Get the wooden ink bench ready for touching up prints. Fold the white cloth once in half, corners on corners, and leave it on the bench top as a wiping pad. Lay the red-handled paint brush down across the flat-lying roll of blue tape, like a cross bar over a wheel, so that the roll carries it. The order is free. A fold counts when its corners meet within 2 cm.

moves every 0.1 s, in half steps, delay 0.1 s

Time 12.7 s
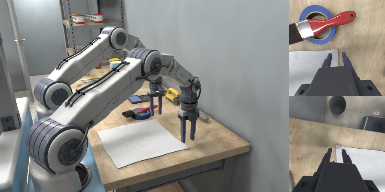C521 R541641475500600500408500460034e498545426 L510642544500600500592500539034e467534504

hold
R503512502 L503512502
R506526502 L504526505
R508536503 L506536506
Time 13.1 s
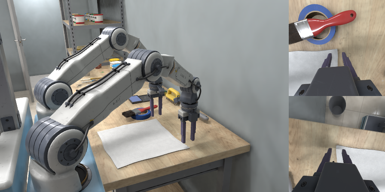C521 R541643476500600499408500460034e498546427 L511643544500600500592500539034e468535504

R507538500 L505540503
R503534499 L502534501
R502528501 L500528500
L500518500
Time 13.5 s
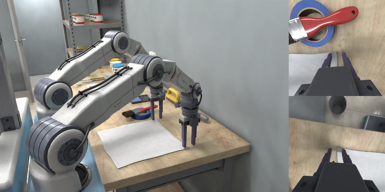C521 R542648476500600499408500460034e499550428 L511649545500600500592500539034e469539506

hold
hold
hold
R500504500500502500466 L500506500501500498466
hold
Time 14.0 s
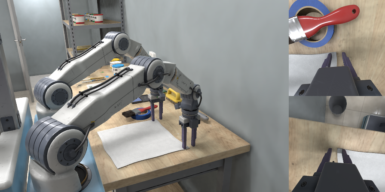C521 R542649476500600499408500460033e499551428 L511649545500600500592501539026e469540506

hold
R498504499500500500500 L499508497500500500500
hold
hold
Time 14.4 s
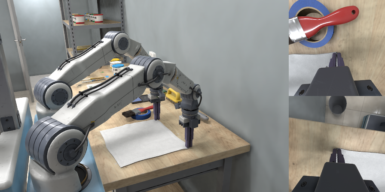C521 R542649476500600500408500461004e499551428 L511649545500600500592500539004e469539506

hold
R492486494 L492488494
R484462492 L483464489
R471434485 L470438484
R459414482 L457414481
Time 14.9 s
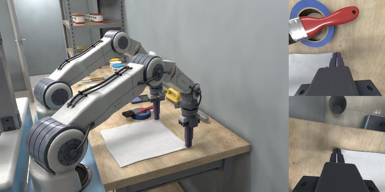C521 R541646475500600500408500460003e498546427 L510647544500600500592500539002e468535505

R443404474 L440402474499500502500
R427404465 L425400469
R411412457 L410408461
R399420453 L399420456497500501500
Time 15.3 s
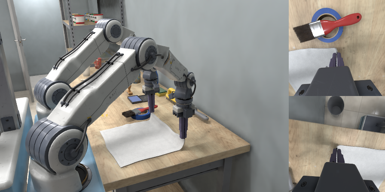C521 R532632471500600500408500460002e490529422 L501632540500600500592500539002e459520499

R388436451 L392436453
R385448452 L389452454496500502500
R399466456 L403466458
R420478465 L420480468
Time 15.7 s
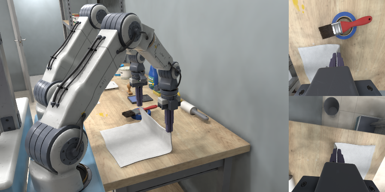C521 R516622464500600500408500460002e479515415 L485622533500600499592500539002e447509492

R446488476 L445488478
R467494485 L466494487
R481496492 L480498494
R489498495 L488500497
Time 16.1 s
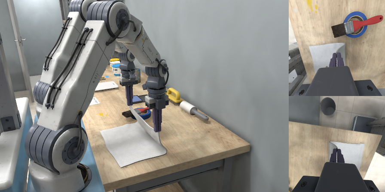C521 R507620460500600500408500460002e475511412 L476620530499600499592501539002e443505490

hold
hold
R498498499
hold
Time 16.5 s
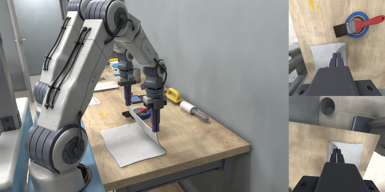C521 R506620460500600500408500460002e475510412 L475620530499600498592501539002e442505490

hold
hold
R500500500
hold
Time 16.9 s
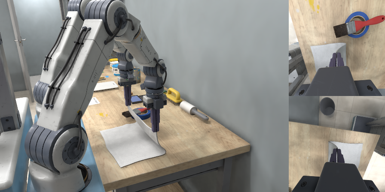C521 R506620460500600500408500460002e475510412 L475620530499600498592501539002e442505490

hold
hold
hold
hold
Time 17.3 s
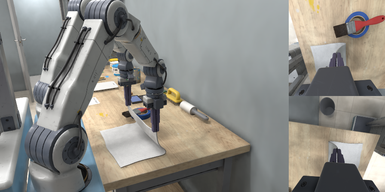C521 R506620460500600500408500460002e475510412 L475620530499600498592501539002e443505490

hold
hold
hold
hold
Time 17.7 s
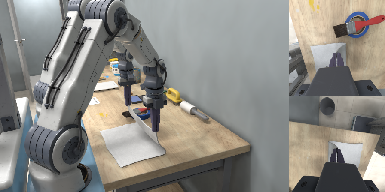C521 R506620460500600500408500460002e475510412 L475620530499600498592501539002e443505490

hold
hold
R484508494 L484506494
R469520489 L468518490
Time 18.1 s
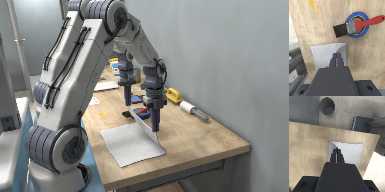C521 R506620460500600500408500460002e475510412 L475620529499600498592501539002e442505490

R444536479 L440536481503500499500
R425552471 L421552474
R412564462 L407564466503502499500
R407572459 L403568461
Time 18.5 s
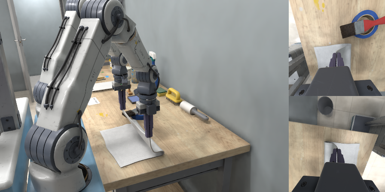C521 R496627456500600500408500460002e471509413 L465627526500600499592501539002e439505491

R408576457 L401572460
R410576458 L406574461
R413570461 L414572464
R421562464 L421564466
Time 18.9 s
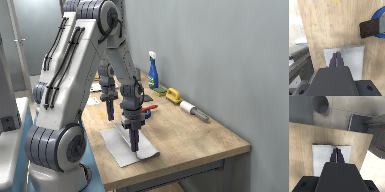C521 R482638450500600500408500460002e467511417 L450639520500600500592500538002e437507496

R435550471 L436552474
R452538478 L453540480
R470524487 L472524488
hold
